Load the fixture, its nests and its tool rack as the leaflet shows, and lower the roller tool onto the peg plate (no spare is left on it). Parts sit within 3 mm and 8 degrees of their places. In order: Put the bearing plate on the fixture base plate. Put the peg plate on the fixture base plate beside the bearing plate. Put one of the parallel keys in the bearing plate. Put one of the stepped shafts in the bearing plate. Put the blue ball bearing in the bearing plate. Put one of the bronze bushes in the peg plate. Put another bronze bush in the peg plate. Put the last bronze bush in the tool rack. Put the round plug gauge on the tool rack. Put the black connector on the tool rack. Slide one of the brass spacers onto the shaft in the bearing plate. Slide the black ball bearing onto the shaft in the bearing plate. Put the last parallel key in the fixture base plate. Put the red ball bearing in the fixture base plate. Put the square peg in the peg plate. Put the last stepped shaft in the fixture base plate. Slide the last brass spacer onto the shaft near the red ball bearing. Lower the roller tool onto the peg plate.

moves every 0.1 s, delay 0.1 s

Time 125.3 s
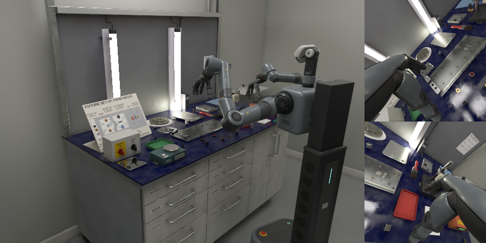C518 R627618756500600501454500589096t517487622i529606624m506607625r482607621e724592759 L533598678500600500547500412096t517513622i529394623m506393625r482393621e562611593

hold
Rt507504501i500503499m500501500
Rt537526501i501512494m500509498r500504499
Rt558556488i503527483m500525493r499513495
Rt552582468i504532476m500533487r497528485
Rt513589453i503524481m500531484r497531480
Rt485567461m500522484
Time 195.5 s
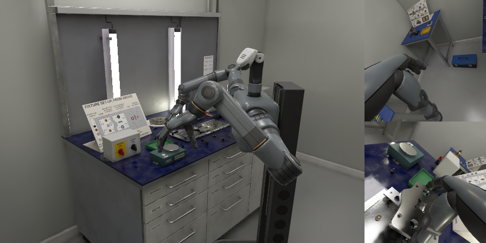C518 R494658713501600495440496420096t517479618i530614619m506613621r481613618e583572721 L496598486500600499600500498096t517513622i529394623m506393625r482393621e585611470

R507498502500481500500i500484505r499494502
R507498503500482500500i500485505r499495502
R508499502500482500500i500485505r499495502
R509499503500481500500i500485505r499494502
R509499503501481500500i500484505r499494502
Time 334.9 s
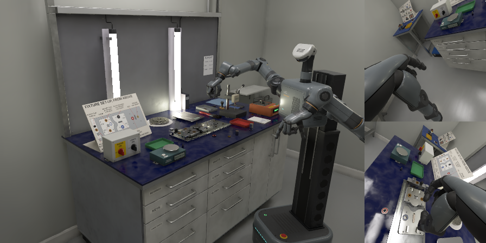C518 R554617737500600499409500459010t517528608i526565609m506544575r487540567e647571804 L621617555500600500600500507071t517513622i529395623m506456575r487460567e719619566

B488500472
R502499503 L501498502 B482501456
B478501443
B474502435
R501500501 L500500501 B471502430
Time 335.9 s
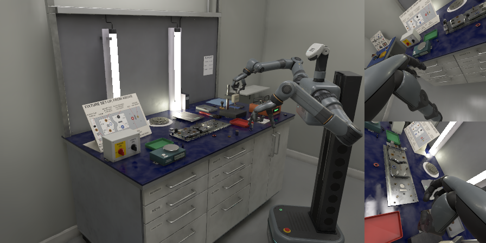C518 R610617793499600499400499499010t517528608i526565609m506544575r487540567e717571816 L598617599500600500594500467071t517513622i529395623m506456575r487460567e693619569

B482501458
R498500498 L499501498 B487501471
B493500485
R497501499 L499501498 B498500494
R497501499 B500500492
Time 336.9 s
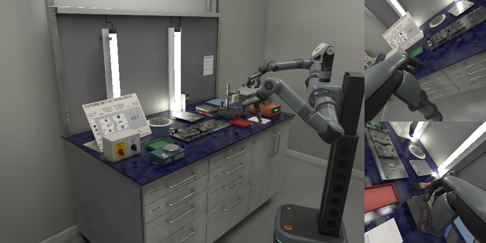C518 R641617812500600500402500520010t517528608i526565609m506544575r487540567e753571812 L588617625500600500585500448071t517513622i529395623m506456575r487460567e676619576

B499500439
B498500433
R501500501 B498500428
B498500424
B499500420
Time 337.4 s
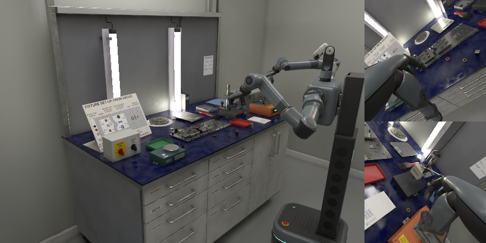C518 R674617830499600500410500543010t517528608i526565609m506544575r487540567e781571803 L577617661500600500570500429071t517513622i529395623m506456575r487460567e652619591

L500500501 B498500417
R500500500 B498500416
B498500417
B498500418
B498500420
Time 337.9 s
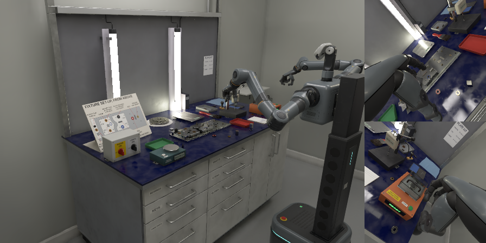C518 R719617840499600500427500568010t517528608i526565609m506544575r487540567e814571782 L577617708500600500545500411071t517513622i529395623m506456575r487460567e626619619

B499500423
B499501429
B498501435
L500500499 B498500441
L500500498 B499500448
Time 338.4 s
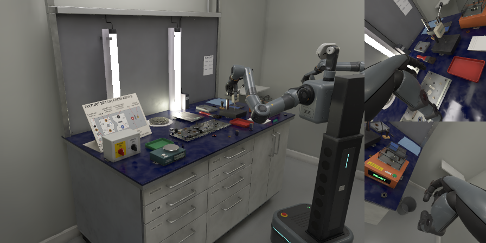C518 R760618837499600500447500585010t517528608i526565609m506544575r487540567e837571755 L588617748500600500520499402071t517513622i529395623m506456575r487460567e612619649

R499500499 B499500456
R498500500 L499500500 B499500465
B500500473
L499500499 B500500483
R499500501 L499500498 B500500492
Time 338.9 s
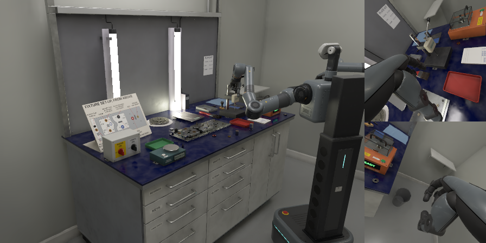C518 R781617831499600500460500592010t517528608i526565609m506544575r487540567e846571737 L598617767500600500506500400071t517513622i529395623m506456575r487460567e607619668

hold
hold
hold
hold
hold
L499497509t500496501i499509501
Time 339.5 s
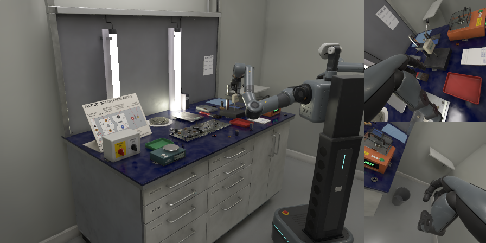C518 R781617831499600500461500592010t517528608i526565609m506544575r487540567e846571736 L598617767500600500505500400071t517513622i529395623m506456575r487460567e607619669

L497495519500499500500t500490502i499515502
L496492529500498500500t500489502i499516498
L496490536500498500500t500488500i499513492
L498487543500498500500t500489496i499512486
L501486546500498500500t500490491i499510487e494445524
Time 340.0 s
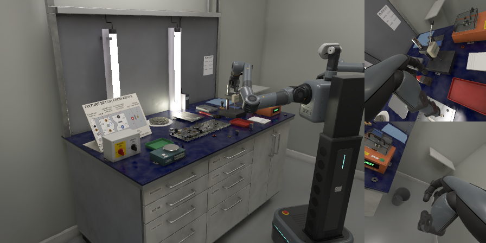C518 R781617830499600500461500592010t517528608i526565609m506544575r487540567e846571736 L596614779500600499507499400050t517501624i527414622m506456575r487460567e603609676

L502487537501498500500t500488485i499510492
L503491525501498500500t500490487i499510497
L503493519501498500500t500490492i499506499
L502493517t500490497i500505500e501485513
L501492518502499500500t500498499i500504499r500500499
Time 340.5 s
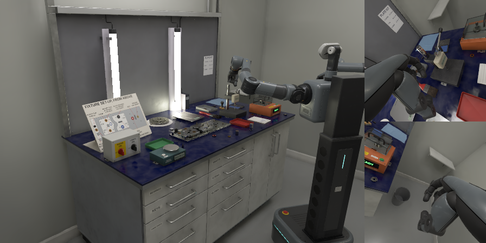C518 R782617831499600500461500592010t517528608i526565609m506544575r487540567e846571736 L597608796500600498511498401024t517484608i526430609m506456575r487460567e603584686

L505490525501498500500i500502500e493527535
L511485536501497500500t500498500e496532553
Re500500500 L519483545501496501500e502524562
L527485547500496501500t500496500
R502500500 L534490544500495501500t500497499i500503499m500500499
